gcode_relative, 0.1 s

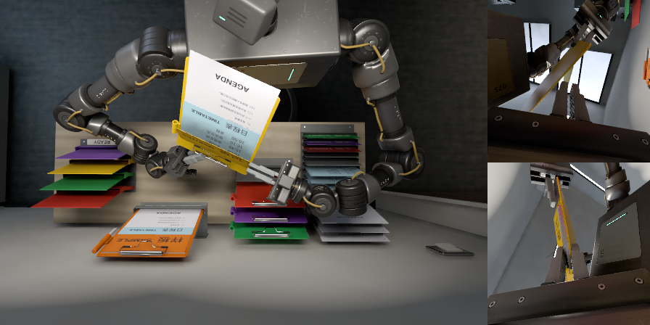R 326 -184 1191, -9 77 63, -72 39 -58, 12. L 378 -42 1249, -47 -88 0, 87 -47 14, 6. Base. Camera 390 -56 2106, -4 -1 -100, 6 100 -1

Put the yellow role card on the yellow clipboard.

T1 G91 G1 X0.0 Y0.0 Z0.0 A0.0 B0.0 C0.0 S0.2
T2 G91 G1 X8.6 Y1.3 Z6.7 A-0.5 B-0.4 C0.1 S11.9
